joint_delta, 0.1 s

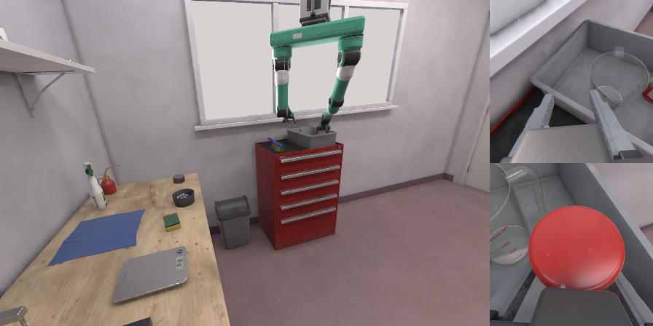R joints -19 27 38 -2 -24 3, 499 -28 95, 63 21 -75, 31 -95 0, 80. L joints 12 -2 102 20 -53 -25, 440 227 210, 76 -11 -63, -14 -99 0, 50. Torso joints 624. Base. Camera -1465 -211 511, 84 42 -33, 43 -90 -6

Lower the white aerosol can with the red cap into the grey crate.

R500488526502485499500 L500500500500500500500
